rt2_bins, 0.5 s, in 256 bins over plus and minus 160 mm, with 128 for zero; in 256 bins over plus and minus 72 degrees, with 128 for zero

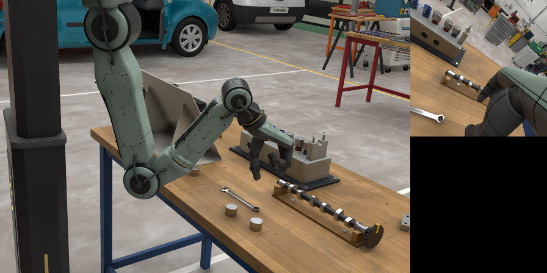R 471 -174 1000, 1 -6 -100, 100 -4 1, 34, tips 19 20 148, 20 93 150, 8 52 89, -13 49 79. Base. Camera -233 -1195 1549, 41 84 -35, 91 -42 7

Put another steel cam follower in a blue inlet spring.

0 90 94 90 134 128 124 181 128 128 128 128 128 128 128 128 128 128 128 128 128 128 128
